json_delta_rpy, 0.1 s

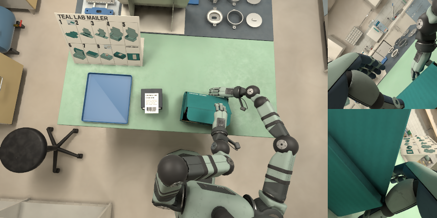R 613 -9 898, 8 19 -98, -1 98 19, 81, tips 12 -10 103, 18 89 104, 3 90 105, -11 90 102. L 462 30 1103, 41 0 -91, -91 -2 -41, 63, tips 12 -1 105, 18 -76 106, 3 -77 105, -11 -77 102. Base. Camera 284 270 1964, 18 2 -98, 18 -98 1

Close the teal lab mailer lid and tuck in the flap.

{"left": {"position": {"x": 0.0, "y": 0.8, "z": -15.6}, "rotation": {"roll": -0.1, "pitch": 0.6, "yaw": 0.0}}}
